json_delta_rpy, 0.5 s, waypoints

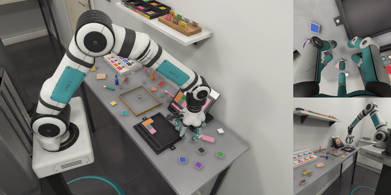R 577 -90 80, -1 0 -100, 86 51 -1, 51, tips 0 -34 146, 32 -11 147, 20 27 146, -20 27 146, -32 -11 147. Base. Camera 198 -593 826, 25 70 -67, 94 -34 0

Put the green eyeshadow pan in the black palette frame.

{"arm": {"position": {"x": 114.8, "y": -107.0, "z": -26.5}, "rotation": {"roll": 0.0, "pitch": -0.9, "yaw": 14.3}, "grip": 0.32, "thumb": {"thumb_x": 0.0, "thumb_y": 1.4, "thumb_z": 0.0}, "index": {"index_x": -1.5, "index_y": 0.6, "index_z": 0.0}, "middle": {"middle_x": -0.5, "middle_y": -0.5, "middle_z": 0.0}, "ring": {"ring_x": 0.3, "ring_y": -0.2, "ring_z": 0.0}, "little": {"little_x": 1.4, "little_y": 0.5, "little_z": 0.0}}}
